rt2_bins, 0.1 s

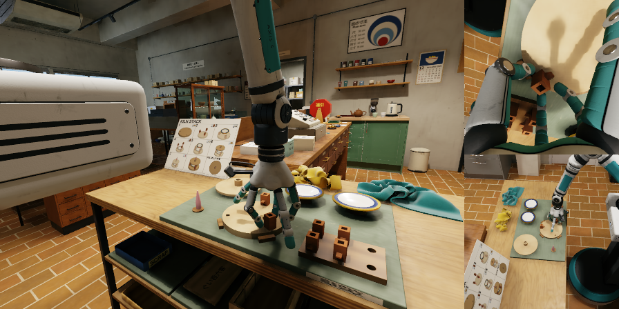R 481 -89 55, 0 0 -100, 86 -51 0, 45, tips 0 -30 147, 112 -37 129, 18 24 146, -18 24 146, -112 -36 129. Base. Camera 40 -279 325, 81 54 -22, 55 -84 -4

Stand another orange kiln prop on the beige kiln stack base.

0 128 128 131 128 128 128 183 128 128 128 128 128 128 128 128 128 128 128 128 128 128 128 128 128 128
